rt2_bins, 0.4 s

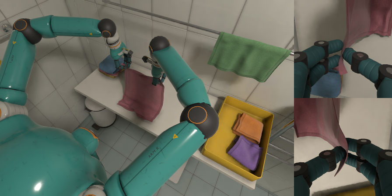R 566 -65 1086, 21 10 -97, 98 5 22, 0, tips 0 -5 142, 12 6 145, -12 7 145. L 554 135 1087, 23 -5 -97, -97 -6 -22, 0, tips 0 7 144, 12 -8 146, -12 -8 145. Base. Camera 94 -349 1667, 48 37 -79, 58 -81 -2

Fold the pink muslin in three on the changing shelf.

0 134 128 121 128 130 128 255 128 128 128 128 128 128 128 128 128 134 129 122 128 130 128 255 128 128 128 128 128 128 128 128 128 128 128 128
